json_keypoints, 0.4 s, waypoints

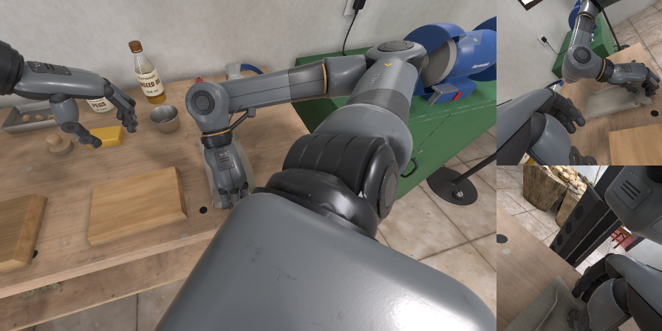R 228 -265 16, 0 0 -100, -73 68 0, 18, tips 17 33 122, 25 65 124, 6 69 124, -14 65 121. L 433 -183 195, 0 0 -100, 30 95 0, 45, tips 17 -16 123, 26 -77 125, 6 -77 124, -15 -77 121. Camera 84 -63 465, 28 -52 -81, -88 -48 0
{"right": {"points": [227.9, -264.3, 135.5, 242.1, -277.7, 15.6, 214.3, -251.9, 15.4], "thumb": [17.2, 32.8, 121.7], "index": [25.2, 65.2, 123.6], "middle": [5.6, 69.2, 123.8], "ring": [-14.2, 64.7, 121.2]}, "left": {"points": [433.3, -182.7, 315.4, 442.7, -152.3, 195.3, 423.2, -213.9, 195.5], "thumb": [17.2, -15.9, 123.5], "index": [26.3, -76.8, 124.9], "middle": [5.6, -77.1, 124.5], "ring": [-15.3, -76.8, 120.7]}}

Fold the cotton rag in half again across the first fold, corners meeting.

{"right": {"points": [231.3, -268.7, 132.1, 242.6, -279.3, 12.1, 219.2, -257.3, 12.2], "thumb": [17.3, 35.6, 121.4], "index": [25.2, 62.3, 123.5], "middle": [5.6, 65.7, 123.9], "ring": [-14.2, 62.7, 121.2]}, "left": {"points": [434.0, -183.7, 314.8, 443.4, -153.1, 194.7, 423.8, -215.0, 195.0], "thumb": [17.1, -15.9, 123.5], "index": [26.3, -76.6, 124.8], "ring": [-14.8, -76.9, 120.7]}}
